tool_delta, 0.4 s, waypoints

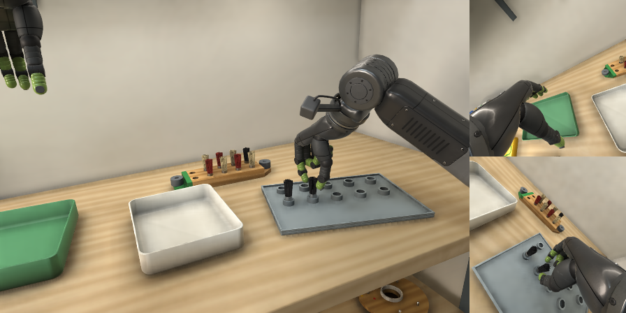R 136 268 594, 0 100 0, -49 0 87, 15, tips 15 26 124, 15 68 126, 6 43 74, -10 40 66, -21 39 59. L -279 34 459, 0 100 0, 57 0 -82, 96, tips 15 12 123, 21 -106 124, 4 -106 125, -13 -107 122, -28 -104 102. Camera 322, -2 33 94, 100 7 0

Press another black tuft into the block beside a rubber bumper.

R500500500500500500493t500504500i500494500m500500500l500500500 L500500500500500500500
